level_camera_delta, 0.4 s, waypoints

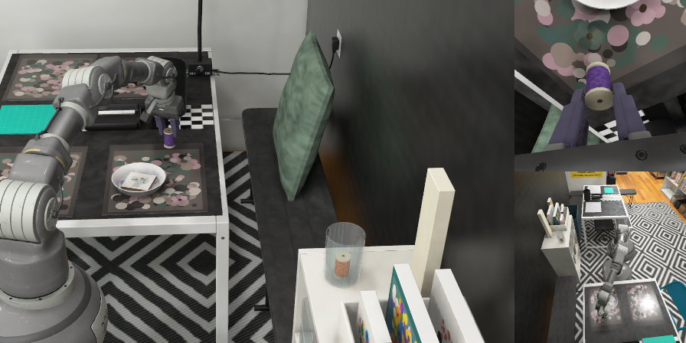R -219 1147 1995, 8 96 28, -96 -1 28, 31. Camera 1257, 1 54 84, 100 -3 0

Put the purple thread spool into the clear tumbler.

R553399395500510500495
